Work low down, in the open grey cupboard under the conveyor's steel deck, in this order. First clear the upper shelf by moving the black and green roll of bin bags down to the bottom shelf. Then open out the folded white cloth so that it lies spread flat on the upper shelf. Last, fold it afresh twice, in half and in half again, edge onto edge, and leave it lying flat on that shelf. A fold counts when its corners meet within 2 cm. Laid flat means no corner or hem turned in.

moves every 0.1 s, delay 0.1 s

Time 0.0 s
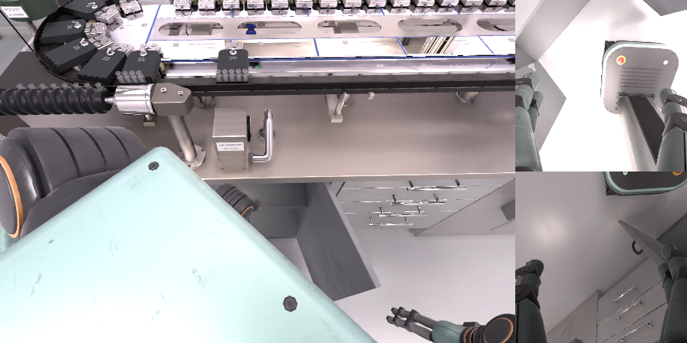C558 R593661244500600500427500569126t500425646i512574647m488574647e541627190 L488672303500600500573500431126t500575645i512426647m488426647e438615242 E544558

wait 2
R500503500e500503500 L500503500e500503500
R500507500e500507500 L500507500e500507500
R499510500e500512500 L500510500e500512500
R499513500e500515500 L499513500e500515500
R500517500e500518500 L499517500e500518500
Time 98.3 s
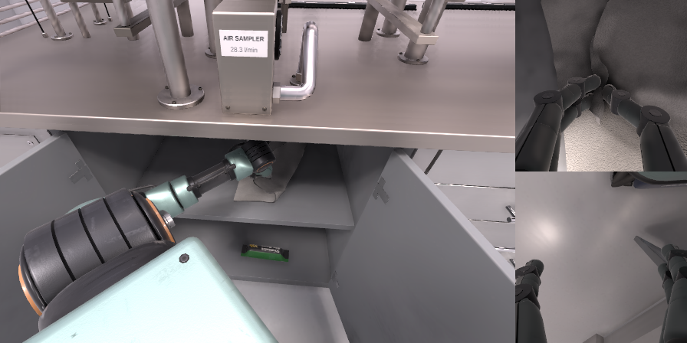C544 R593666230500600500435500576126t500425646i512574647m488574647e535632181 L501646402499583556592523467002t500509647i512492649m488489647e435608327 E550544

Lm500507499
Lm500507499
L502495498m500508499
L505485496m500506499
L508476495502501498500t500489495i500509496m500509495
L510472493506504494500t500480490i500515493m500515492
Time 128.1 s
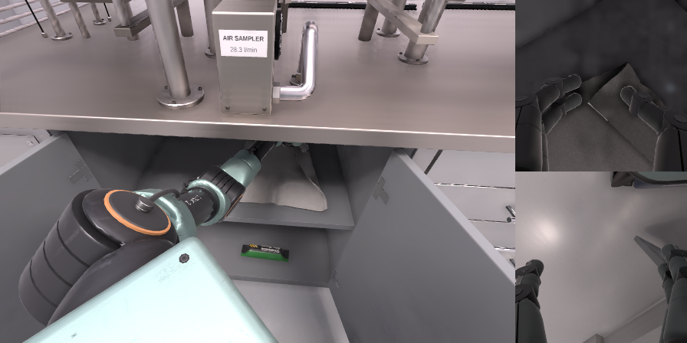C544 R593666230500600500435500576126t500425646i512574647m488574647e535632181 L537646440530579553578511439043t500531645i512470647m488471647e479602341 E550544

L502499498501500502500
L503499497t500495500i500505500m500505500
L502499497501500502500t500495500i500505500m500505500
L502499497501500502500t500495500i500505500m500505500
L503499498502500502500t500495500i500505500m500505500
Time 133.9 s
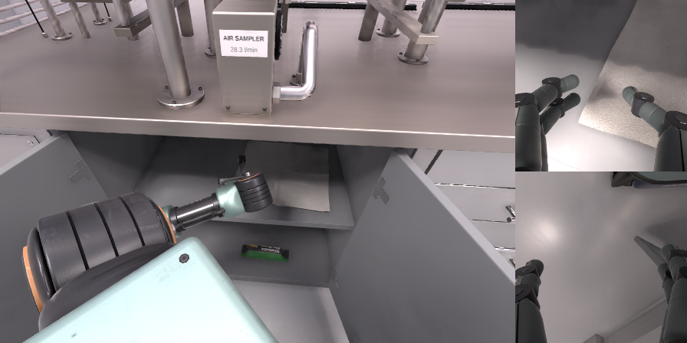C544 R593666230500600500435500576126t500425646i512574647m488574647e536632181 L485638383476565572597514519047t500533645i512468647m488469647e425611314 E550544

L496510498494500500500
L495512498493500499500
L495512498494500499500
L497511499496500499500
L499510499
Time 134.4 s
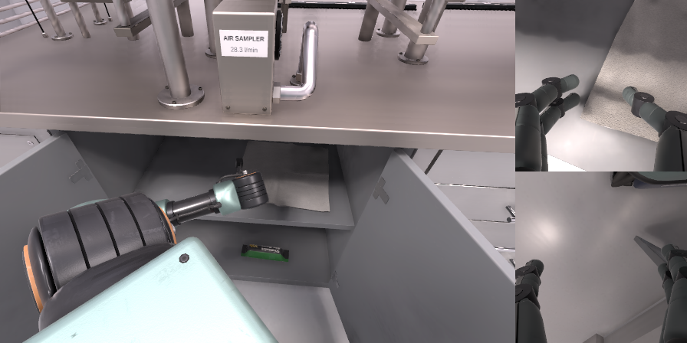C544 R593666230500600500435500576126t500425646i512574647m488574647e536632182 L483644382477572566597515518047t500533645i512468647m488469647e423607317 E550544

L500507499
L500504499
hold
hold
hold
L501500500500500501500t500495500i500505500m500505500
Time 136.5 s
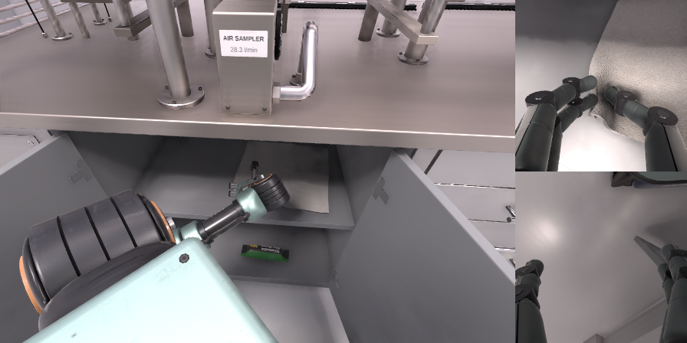C544 R593666230500600500435500576126t500425646i512574647m488574647e535632182 L488647383464569563593533517006t500512645i512488647m488490647e442623307 E550544

Lt500496500i500505500m500507499
L499499499t500495500i500505500
Lt500494500i500505500m500503499
Lt500498500i500506500
Lt500499499i500506500
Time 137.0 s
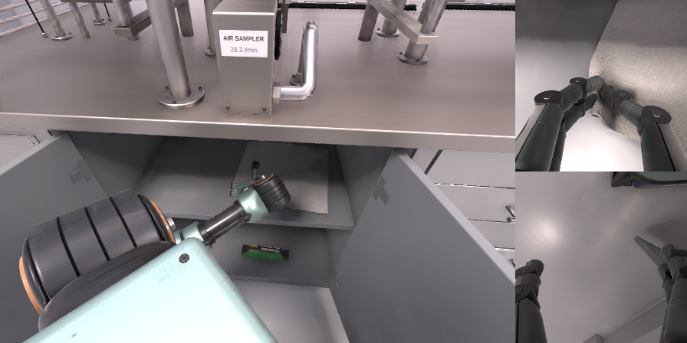C544 R593666230500600500435500576126t500425646i512574647m488574647e535632182 L488647383464569563593533517000t500509647i512495647m488491649e443623307 E550544

Lt500488494i500508496m500513495
Lt500480489i500513492m500519491
Lt500474485i500516490m500524488
L501495500t500476486i500513492
L502489499t500477487i500511494
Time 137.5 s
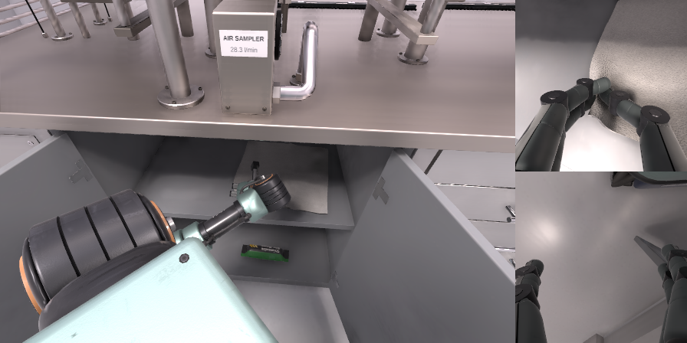C544 R593666230500600500435500576126t500425646i512574647m488574647e535632182 L488647383464569563593533517000t500506645i512502644m488492648e442623307 E550544

L504483499502502498500
L507479498504503496500
L510478497505505495500
L511478496506505494500
L507484497504504496500
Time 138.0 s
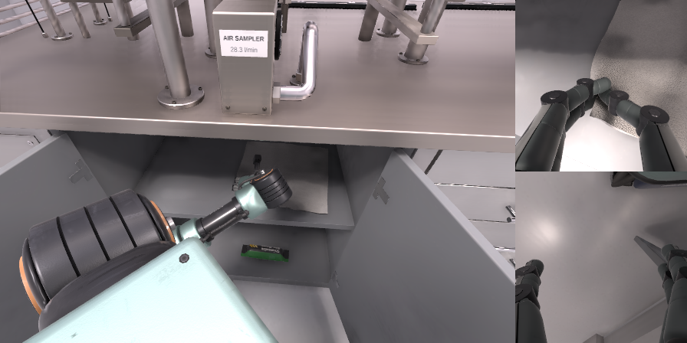C544 R593666230500600500435500576126t500425646i512574647m488574647e535632181 L492637382472567569596526513000t500506645i512502644m488492648e441622308 E550544

hold
hold
hold
hold
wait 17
L511488498502503498500
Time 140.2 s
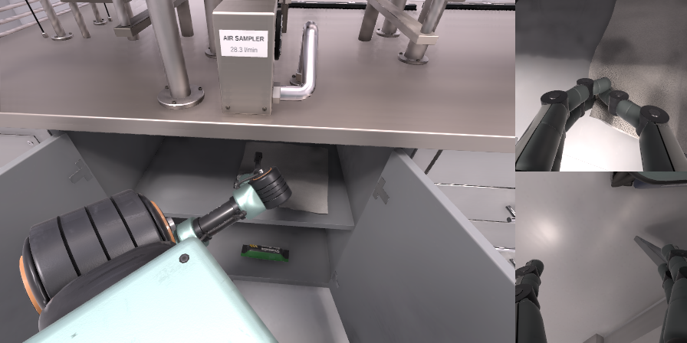C544 R593666230500600500435500576126t500425646i512574647m488574647e535632181 L493635382474566570596525512000t500506645i512502644m488492648e440622309 E550544

L522478496503507496500
L527475495503508495500
L527478495503509495500
L530483495502511495500
L533486493502514495500
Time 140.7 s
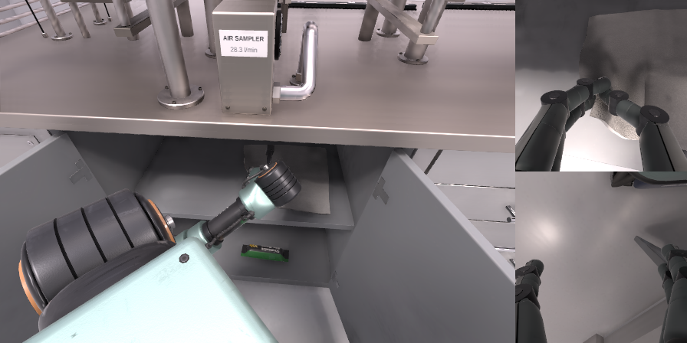C544 R593666230500600500435500576126t500425646i512574647m488574647e535632182 L505626380488565575598518501000t500506645i512502644m488492648e448625306 E550544

L537491492502515494500m500523489
L538495491502515494500
L538499492502516494500
L535503492500516494500
L531509493496514496500
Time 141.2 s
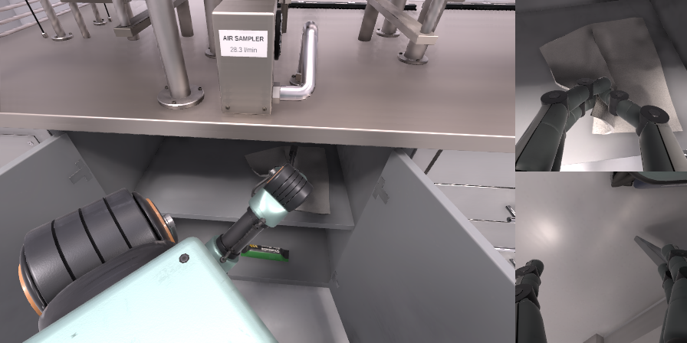C544 R593666230500600500435500576126t500425646i512574647m488574647e535632182 L525623376515562577596509475000t500506645i512502644m488492648e459630298 E550544

L529512494493513498500
L528515494492513498500
L525517494491513498500
L515511496494508499500
hold
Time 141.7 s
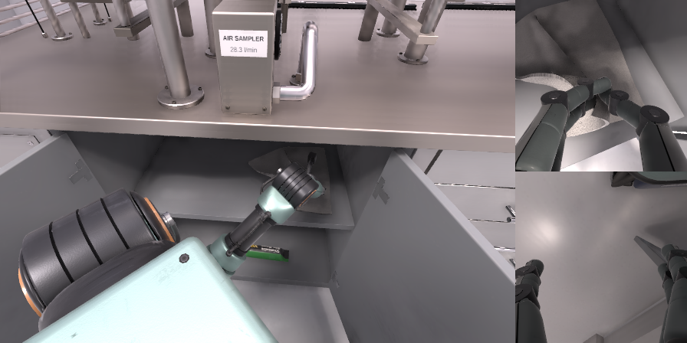C544 R593666230500600500435500576126t500425646i512574647m488574647e535632182 L539631373533571563588500453000t500506645i512502644m488492648e463630299 E550544

L501499499
hold
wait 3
L507504499499502500500
L514509499499504499500
L517512498499505499500
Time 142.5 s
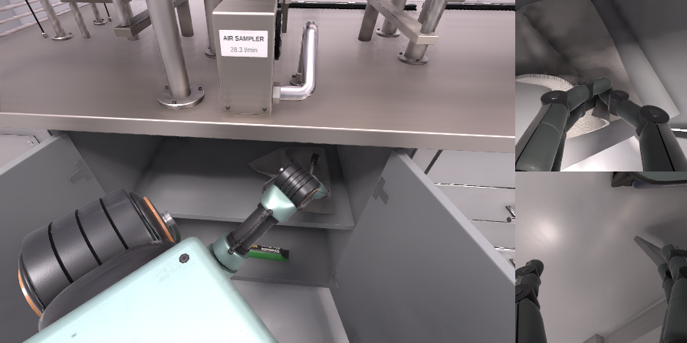C544 R593666230500600500435500576126t500425646i512574647m488574647e535632182 L543633373536571560587499450000t500506645i512502644m488493648e465630298 E550544

L515512498499505499500
L513512499498505499500
L511513499498505499500
L509514499498505499500
L507515499498505499500
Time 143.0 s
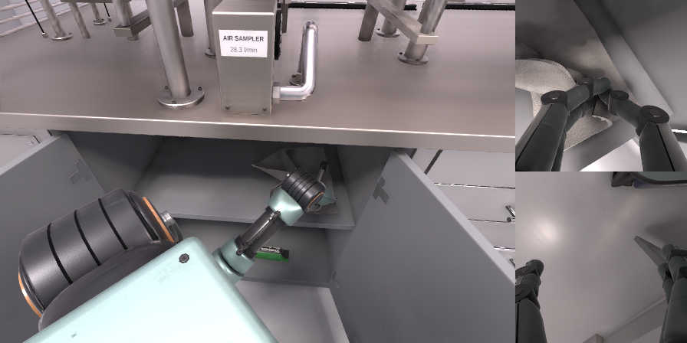C544 R593666230500600500435500576126t500425646i512574647m488574647e535632182 L549640372541573555582497443000t500506645i512502644m488493648e467630297 E550544

L504509500
L501503500499501499500
hold
hold
hold
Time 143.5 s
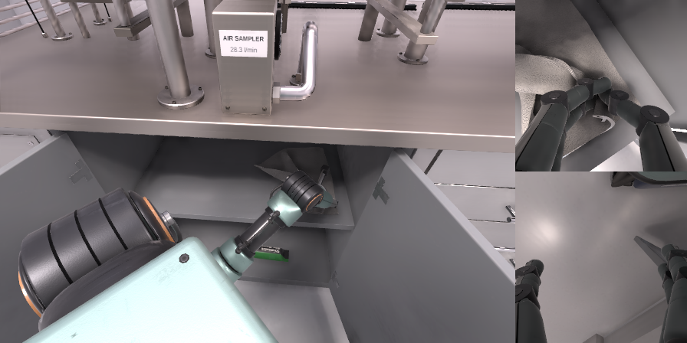C544 R593666230500600500435500576126t500425646i512574647m488574647e535632182 L551643372544573552580495441000t500506645i512502644m488493648e466630298 E550544

hold
L501499498500501500500t500480488i500509495m500520490
L503499497500502500500t500495495i500495500m500506496
L505499497500502500500t500514500i500476503m500486499
L505499497500502500500t500520500i500469502m500479499
L504499497500502500500t500522501i500474502m500475499
L504499497500502500500t500519501i500483501m500478500
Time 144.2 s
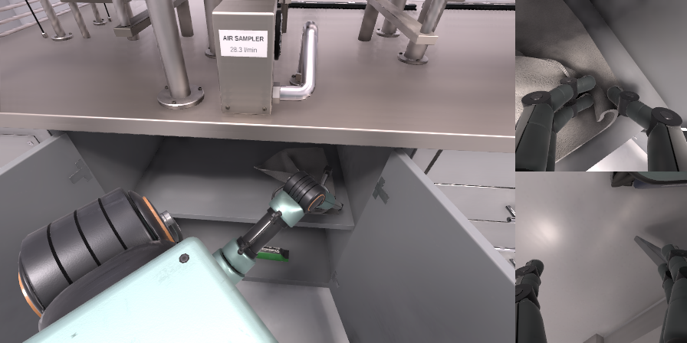C544 R593666230500600500435500576126t500425646i512574647m488574647e535632182 L553643371545573551578495438022t500520645i512480646m488480646e468630297 E550544

L504499497500502500500t500510500i500492500m500483499
L504499497500502500500
L504499498500502500500i500498500
L503498498m500498500
L502492498500501500500m500501501
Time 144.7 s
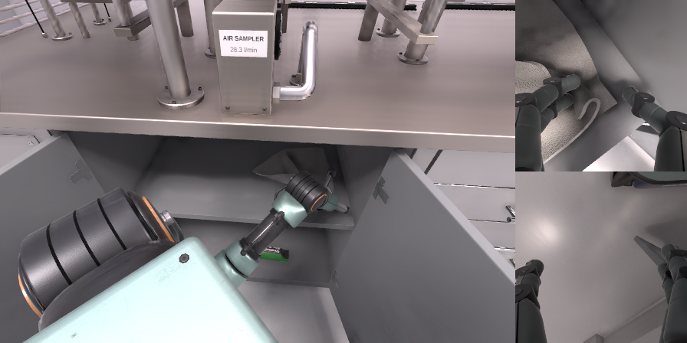C544 R593666230500600500435500576126t500425646i512574647m488574647e535632182 L555643370547574549576495436051t500533645i512469646m488460645e470630296 E550544

L500484499501500499500m500503501
L497474500504495499500m500506501
L493468501507490499500m500507501
L488470507508486500500
L482477516506484501500
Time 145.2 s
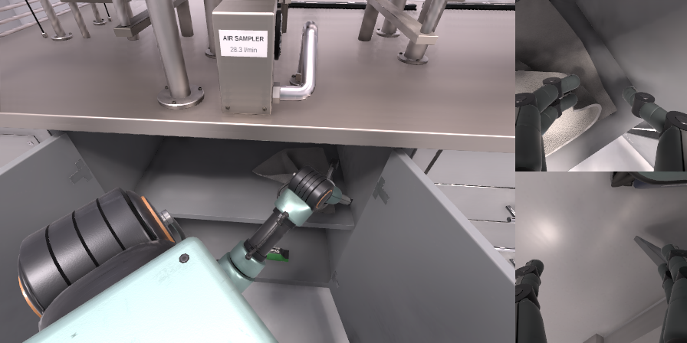C544 R593666230500600500435500576126t500425646i512574647m488574647e535632182 L553632370543569558581498442049t500533645i512469647m488466647e473631294 E550544

L475486526504482502500
L471492534503481502500
L469496537502480502500
L469496536502480502500
L469498534501480502500
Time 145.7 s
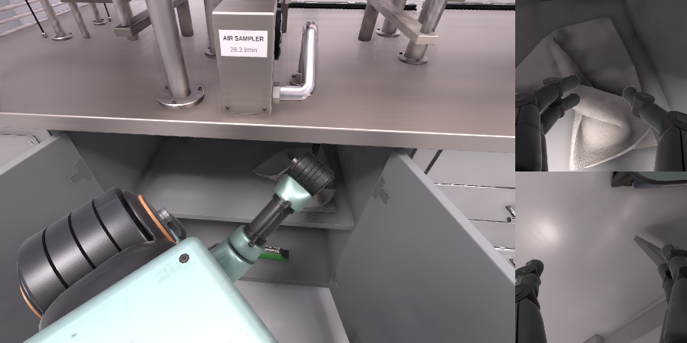C544 R593666230500600500435500576126t500425646i512574647m488574647e535632181 L538627388516567573597504475048t500533645i512469647m488468647e473628305 E550544

L467501534501480502500
L466504532499481502500
L465506531498481502500
L465508530497480502500
L465509529497480502500
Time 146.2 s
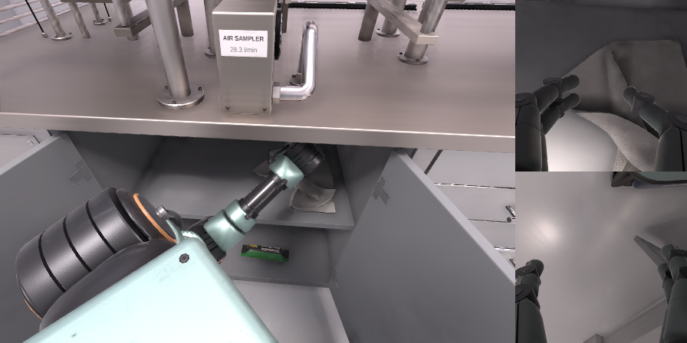C544 R593666230500600500435500576126t500425646i512574647m488574647e535632181 L520630404488568572599507510048t500533645i512469647m488468647e468622319 E550544

L464510528497480503500
L466509526497482502500
L479505516498489501500
L492501505
hold
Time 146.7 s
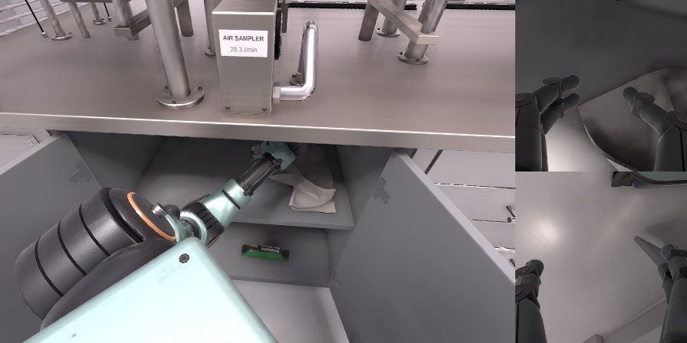C544 R593666230500600500435500576126t500425646i512574647m488574647e535632181 L506634415470571564594510533048t500533645i512469647m488468647e467616327 E550544

hold
hold
hold
L501499499
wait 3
L498508499497494499500
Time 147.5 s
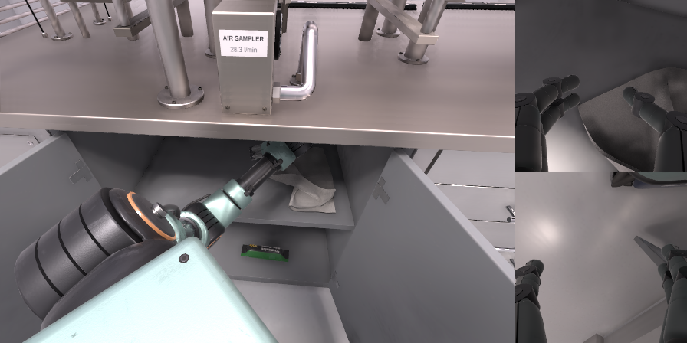C544 R593666230500600500435500576126t500425646i512574647m488574647e535632181 L506634414470571564594511533048t500533645i512469647m488468647e467617327 E550544

L496518497493488498500
L495523496490485498500
L495521497491486498500
L497516498495492499500
L498513498498497499500
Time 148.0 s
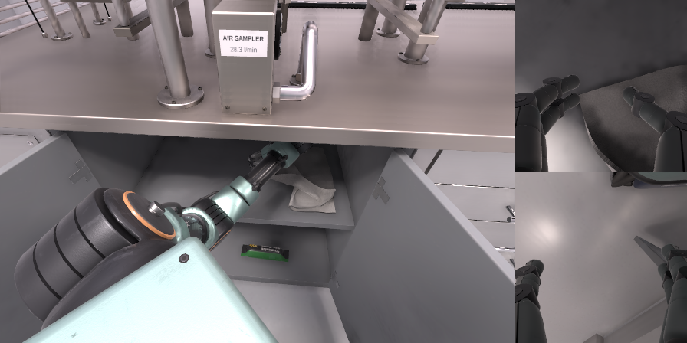C544 R593666230500600500435500576126t500425646i512574647m488574647e535632181 L504643413461578549587513548048t500533645i512469647m488468647e473615329 E550544

L499508499
L500504500
hold
hold
Lt500500501
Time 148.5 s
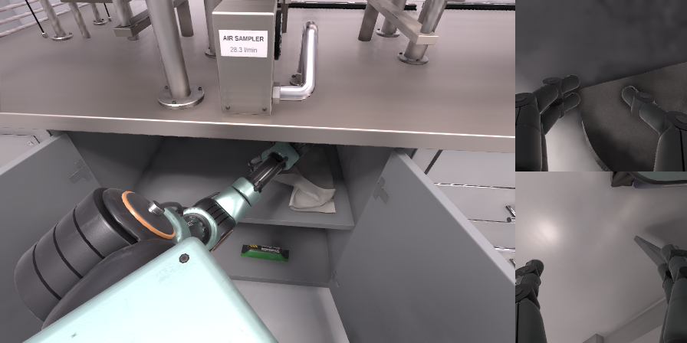C544 R593666230500600500435500576126t500425646i512574647m488574647e535632181 L504647413461579547586513550047t500532645i512469647m488468647e474615329 E550544

hold
Lt500497501i500504500m500505500
L500501500499500501500t500495500i500505500
L502501501499500502500t500495500i500505500m500505500
L502501501498500503500t500495500i500505500m500506500
L503501501498500503500t500495500i500505500m500506500
L503501501t500495500i500505500m500506500
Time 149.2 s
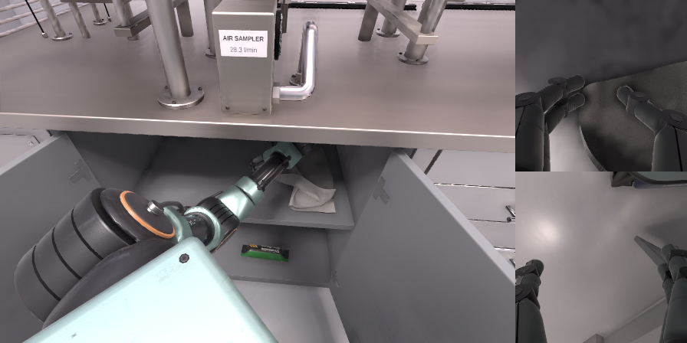C544 R593666230500600500435500576126t500425646i512574647m488574647e535632182 L505647414459579546585516550035t500526645i512475647m488475647e476614329 E550544

L503501501499500503500t500495500i500505500m500506500
L502501501498500503500t500495500i500505500m500506500
L502501501498500503500t500496500i500505500m500506500
L503501501497500504500t500496500i500505500m500506500
L503501501497500504500t500496501i500505500m500506500
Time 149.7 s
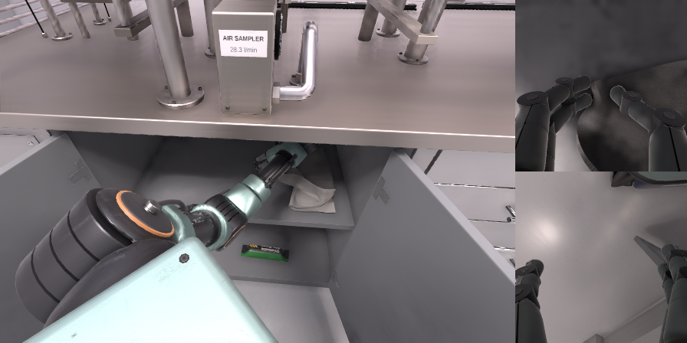C544 R593666230500600500435500576126t500425646i512574647m488574647e535632181 L506647415455578544584520550019t500518645i512482647m488483647e480613330 E550544

L503501501497500505500t500496501i500505500m500506500
L503501501497500505500t500496501i500505500m500506500
L502501501497501505500t500496500i500505500m500506499
L502501500497501504500t500495500i500505500m500506499
Lt500495500i500505500m500506499
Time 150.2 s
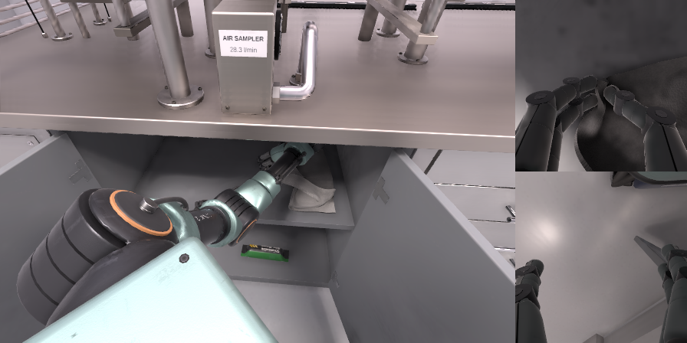C544 R593666230500600500435500576126t500425646i512574647m488574647e535632181 L508647415449576540583529548005t500511645i512488647m488490647e487610331 E550544

Li500506500m500506500
Li500506499m500507499
Lt500499499i500508499m500502499
Lt500499499
Li500508498
Lt500493497i500507496m500507497
Lt500485493i500513493m500514494
L500496499t500477488i500519490m500520491
L501488499501500500500t500476487i500520489m500521490
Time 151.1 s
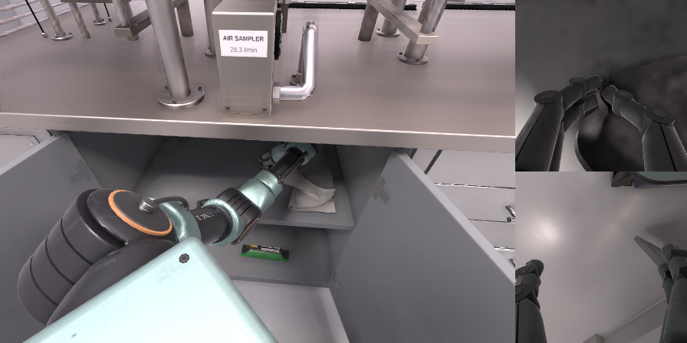C544 R593666230500600500435500576126t500425646i512574647m488574647e535632182 L508647415448576540582531548001t500510645i512493648m488492647e488609331 E550544

L505479500504504500500
L509475499508510498500
L512474498511514497500
L513475499513515497500
L515477501513514497500
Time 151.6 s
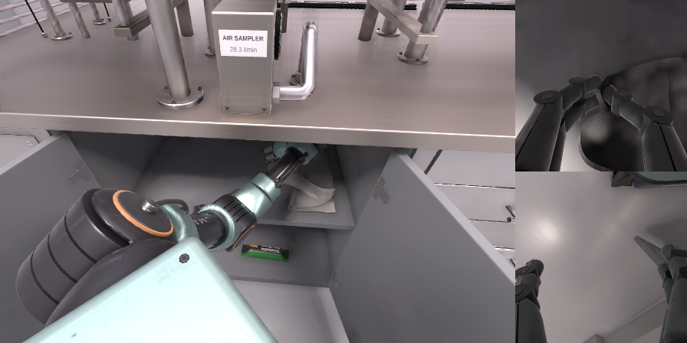C544 R593666230500600500435500576126t500425646i512574647m488574647e535632181 L512638415456573553588525540000t500509645i512493647m488494647e485613328 E550544

L518480503512515497500
L521482506510516497500
L524485508508517496500
L527488511506518496500
L530491514505518496500
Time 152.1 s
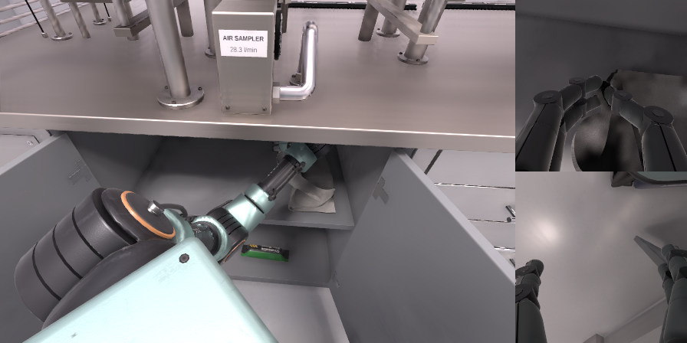C544 R593666230500600500435500576126t500425646i512574647m488574647e535632181 L522628418478562575597513518000t500509645i512493647m488494646e480617324 E550544

L531495516504518496500
L530499517502518496500
L527503517498518496500
L526507518495519496500
L525511517493519497500
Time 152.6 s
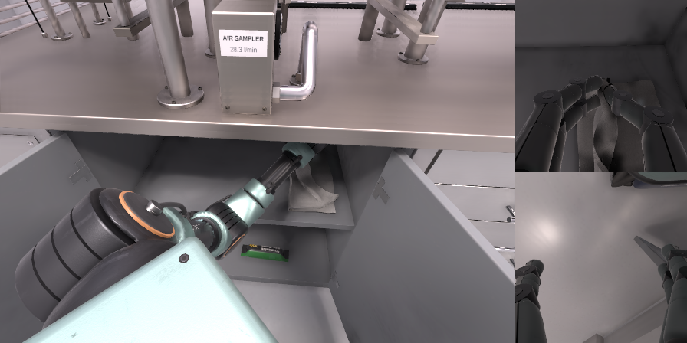C544 R593666230500600500435500576126t500425646i512574647m488574647e535632181 L539626427507560580599507487000t500509646i512494647m488495646e481615327 E550544

L524513518492518498500
L519511514494514498500
L509505507
L501500501499502499500
hold
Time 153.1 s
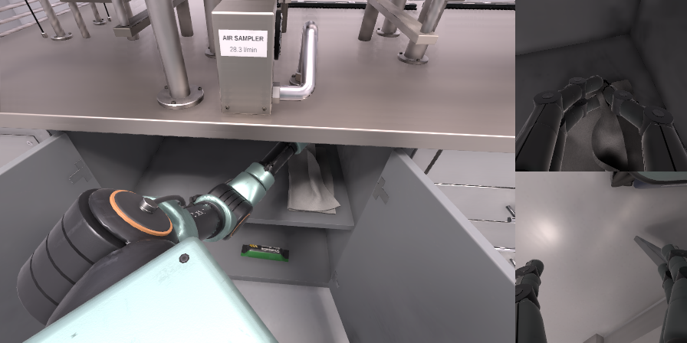C544 R593666230500600500435500576126t500425646i512574647m488574647e535632181 L549632434528567569593501462000t500510646i512494647m488495646e483608334 E550544

hold
hold
L500499499
hold
L503505502500501500500
L506512507499502501500
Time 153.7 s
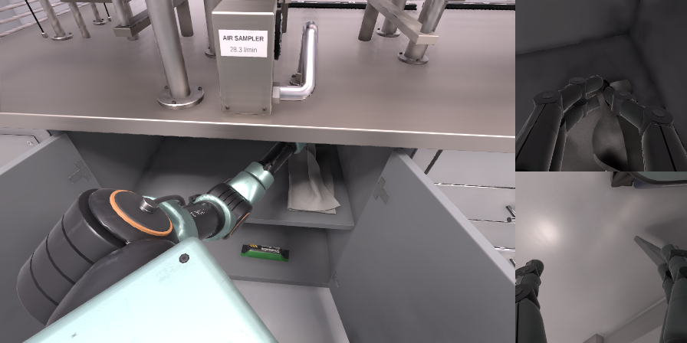C544 R593666230500600500435500576126t500425646i512574647m488574647e535632181 L549632434528567569592500462000t500510646i512494647m488495646e483608334 E550544

L507516509
L507515509499501500500
L506517507498502498500
L505516506497502498500
L502510503498501498500
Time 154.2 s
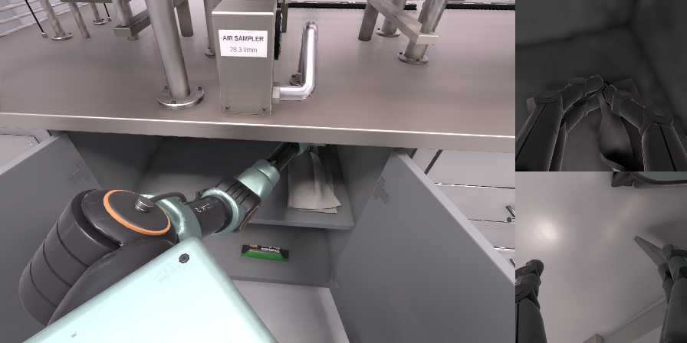C544 R593666230500600500435500576126t500425646i512574647m488574647e535632181 L553642438531569565591498459000t500510646i512494647m488495646e488605336 E550544

hold
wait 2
L500499500
Lt500477487i500518491m500517492
L502499499500501500500t500487492i500509495m500507495
L504498498t500506498i500490499m500489500
